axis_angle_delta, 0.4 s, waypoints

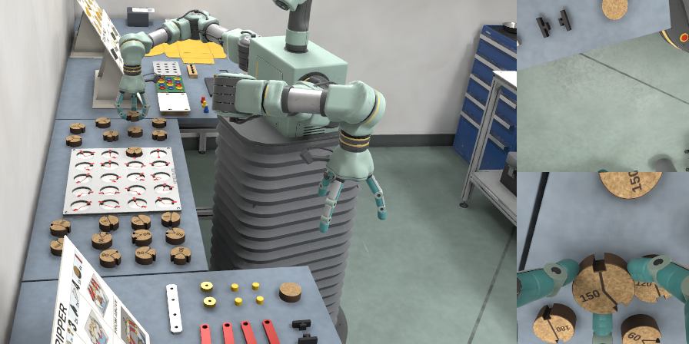R 354 -496 54, 0 0 -100, 36 93 0, 45, tips 0 -30 146, 27 15 146, -27 15 146. L 208 569 261, 0 0 -100, 0 -100 0, 142, tips 0 82 147, 71 -41 147, -71 -41 147. Base. Camera 903 1466 932, -42 -78 -47, -90 44 8

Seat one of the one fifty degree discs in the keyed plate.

right position: 6.9 10.1 1.0; rotation: 0.00 0.01 1.00 30.3; gripper: 3.0; thumb: 0.0 1.2 -0.4; index: -1.6 -0.9 -0.6; middle: 1.6 -0.9 -0.7
left position: 0.1 0.0 0.0; rotation: -0.87 -0.47 -0.18 0.1
